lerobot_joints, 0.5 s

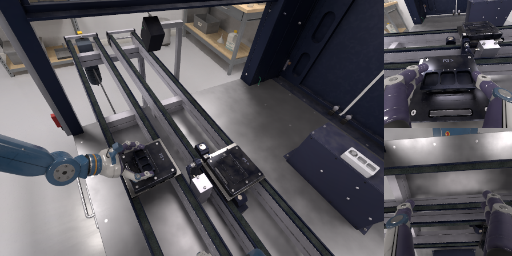R joints 141 -12 51 9 -88 -82, 632 -112 268, 0 0 -100, 1 100 0, 126, tips 0 -75 146, 12 74 147, -12 74 147. L joints 163 22 123 11 23 52, 640 290 199, 87 0 -50, -5 -99 -10, 88, tips 0 55 145, 12 -45 146, -12 -56 146. Torso joints 576. Camera 549 -55 759, 42 52 -74, 85 -52 11
{"right_j1.pos": 141.0, "right_j2.pos": -12.0, "right_j3.pos": 51.2, "right_j4.pos": 9.1, "right_j5.pos": -87.9, "right_j6.pos": -82.0, "right_grip.pos": 100, "right_thumb_x.pos": 0.0, "right_thumb_y.pos": -74.9, "right_thumb_z.pos": 145.6, "right_index_x.pos": 11.5, "right_index_y.pos": 73.6, "right_index_z.pos": 146.7, "right_middle_x.pos": -11.5, "right_middle_y.pos": 73.6, "right_middle_z.pos": 146.7, "left_j1.pos": 162.7, "left_j2.pos": 21.6, "left_j3.pos": 123.3, "left_j4.pos": 11.4, "left_j5.pos": 23.0, "left_j6.pos": 52.0, "left_grip.pos": 70, "left_thumb_x.pos": 0.0, "left_thumb_y.pos": 55.3, "left_thumb_z.pos": 145.3, "left_index_x.pos": 11.5, "left_index_y.pos": -44.9, "left_index_z.pos": 146.4, "left_middle_x.pos": -11.5, "left_middle_y.pos": -55.5, "left_middle_z.pos": 146.1, "t1.pos": 576.0}

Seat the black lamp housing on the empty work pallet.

{"right_j1.pos": 141.0, "right_j2.pos": -12.0, "right_j3.pos": 51.1, "right_j4.pos": 9.1, "right_j5.pos": -87.9, "right_j6.pos": -82.0, "right_grip.pos": 100, "right_thumb_x.pos": 0.0, "right_thumb_y.pos": -74.9, "right_thumb_z.pos": 145.6, "right_index_x.pos": 11.5, "right_index_y.pos": 73.6, "right_index_z.pos": 146.8, "right_middle_x.pos": -11.5, "right_middle_y.pos": 73.6, "right_middle_z.pos": 146.8, "left_j1.pos": 162.4, "left_j2.pos": 21.8, "left_j3.pos": 123.2, "left_j4.pos": 11.0, "left_j5.pos": 22.9, "left_j6.pos": 52.0, "left_grip.pos": 60, "left_thumb_x.pos": 0.0, "left_thumb_y.pos": 52.7, "left_thumb_z.pos": 146.1, "left_index_x.pos": 11.5, "left_index_y.pos": -49.1, "left_index_z.pos": 146.5, "left_middle_x.pos": -11.5, "left_middle_y.pos": -48.5, "left_middle_z.pos": 147.0, "t1.pos": 576.0}
